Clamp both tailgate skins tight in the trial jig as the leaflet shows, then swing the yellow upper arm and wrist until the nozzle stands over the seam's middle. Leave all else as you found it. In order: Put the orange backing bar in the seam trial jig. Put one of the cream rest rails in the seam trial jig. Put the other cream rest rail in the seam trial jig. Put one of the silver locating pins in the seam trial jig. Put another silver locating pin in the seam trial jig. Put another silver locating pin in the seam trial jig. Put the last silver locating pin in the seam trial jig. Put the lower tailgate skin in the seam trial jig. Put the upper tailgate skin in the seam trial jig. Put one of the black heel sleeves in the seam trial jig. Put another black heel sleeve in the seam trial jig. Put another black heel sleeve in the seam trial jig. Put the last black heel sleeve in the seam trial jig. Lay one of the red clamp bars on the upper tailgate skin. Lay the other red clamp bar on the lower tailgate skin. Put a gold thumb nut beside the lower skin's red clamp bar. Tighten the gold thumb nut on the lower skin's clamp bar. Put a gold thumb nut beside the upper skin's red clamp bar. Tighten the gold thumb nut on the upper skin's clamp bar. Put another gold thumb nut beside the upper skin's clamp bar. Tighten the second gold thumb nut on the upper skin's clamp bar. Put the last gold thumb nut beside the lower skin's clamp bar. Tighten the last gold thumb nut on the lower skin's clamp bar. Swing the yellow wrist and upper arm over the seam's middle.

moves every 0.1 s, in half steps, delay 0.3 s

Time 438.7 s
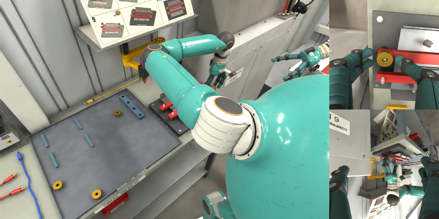C548 R633634430417556502498500400126t500425646i512574647m488574647e714633370 L559655423500600501425501434038t500528645i512473647m488472646e494593386

L498500500500410500500
L500502500500402500500
L500500500500398500500
L500498500500398500500
L500498500500400500500
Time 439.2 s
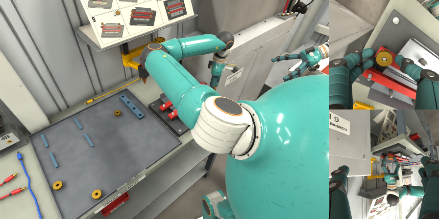C548 R633634430417556502498500400126t500425646i512574647m488574647e714633370 L559655423500600500482500402038t500528645i512473647m488472646e494593386

L498500500498400500500
L498500500500398498500
L500500498500398498500
L500500498500400500500
L500500500500400500500
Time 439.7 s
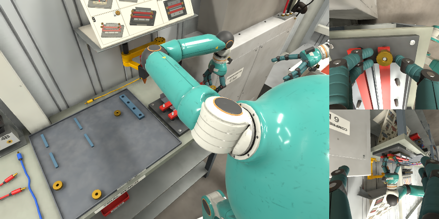C548 R633634430417556502498500400126t500425646i512574647m488574647e714633370 L559655423500600500570500429038t500528645i512473647m488472646e494594386

L500500500500400500500
L498500500500400500500
L500498500500400500500
L500500500500400500500
L500502500500400500500e502498500
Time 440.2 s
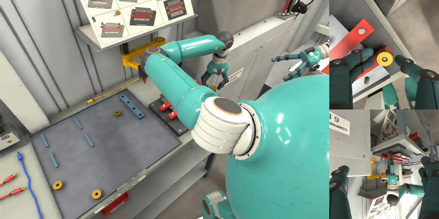C548 R633634430417556502498500400126t500425646i512574647m488574647e714633370 L559654422501600501599499516038t500528645i512473647m488472646e493596386

L500500500500398500500
L502498500500398500500
L502502500500398500500
L500502500500404500500
L500502500500420500500
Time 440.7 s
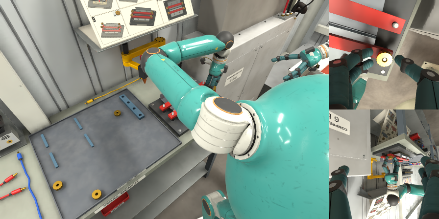C548 R633634430417556502498500400126t500425646i512574647m488574647e714633370 L559654422500600501544499590038t500528645i512473647m488472646e494596386

L500500500500444500500
L500500500500470500500
L500500500500490500500
hold
hold
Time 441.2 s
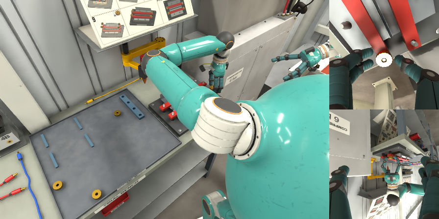C548 R633634430417556502498500400126t500425646i512574647m488574647e714633370 L559655423500600501483499598038t500528645i512473647m488472646e494598386

L502502500t500496500i500505500m500504500
L504502499t500495500m500505500
Lt500495500i500505500
Lt500495500i500505500m500505500
Lt500499500i500505500m500505500
Li500505500m500505500
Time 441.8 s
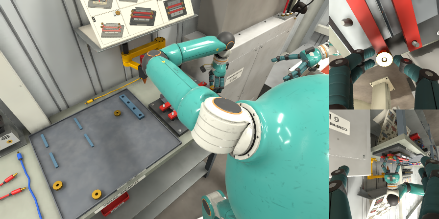C548 R633634430417556502498500400126t500425646i512574647m488574647e714633370 L560655423500600501482499598030t500524646i512477647m488476646e494598386

L500500500t500501500i500505500m500505500
Li500505500m500505500
Li500501500m500505500
Lm500505500
Lt500493498i500506498m500504498
Lt500480493i500516494m500513495
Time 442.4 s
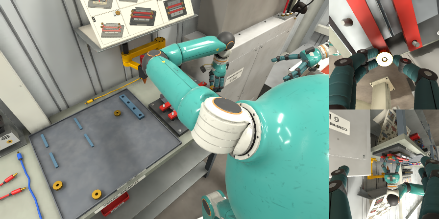C548 R633634430417556502498500400126t500425646i512574647m488574647e714633370 L560655422499600501482499598024t500524646i512483647m488484647e494598386

Lt500480492i500516494m500514494
L500498500500504500500i500516494m500514494
L500498500500510500500t500479491i500518493m500516493
L500498500500516500500t500477490i500519492m500517492
L500498500500520500500
L500498500500522500500t500474488i500522490m500519491
L498498500500520500500t500471485i500525488m500521490
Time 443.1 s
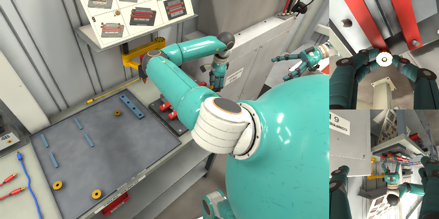C548 R633634430417556502498500400126t500425646i512574647m488574647e714633370 L560655423500600501487499599018t500521645i512485647m488486646e494598386

L498496500500518500500t500469483i500527487m500522489
L498496502500514500500
hold
Li500528486
hold
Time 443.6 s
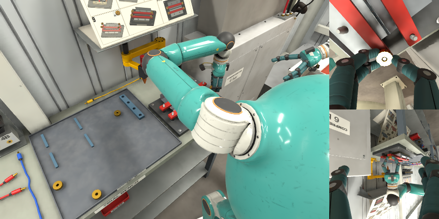C548 R633634430417556502498500400126t500425646i512574647m488574647e714633370 L560655423500600500505500600017t500520644i512484647m488488645e494598386

hold
L498496500502506500500
L496496499502512500500
L496496499500518500500
L498498500500522500500
L498498500500524500500
L496496499500524500500
